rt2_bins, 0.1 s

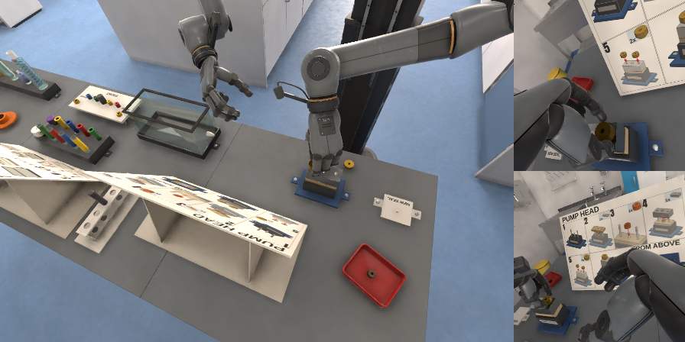R 435 -156 971, -17 82 -55, 98 19 -1, 62, tips 17 7 124, 27 86 124, 6 86 124, -13 40 66. L 444 74 891, -2 0 -100, -72 -69 1, 15, tips 16 -26 123, 26 -70 125, 6 -44 74, -13 -40 66. Base. Camera 783 195 1420, -39 -37 -85, -58 81 -8

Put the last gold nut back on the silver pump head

0 128 128 128 128 128 128 90 128 128 128 128 128 128 128 128 128 128 128 128 129 127 128 128 128 171 221 128 127 128 128 128 128 128 128 128 128 128 128 128 128 128
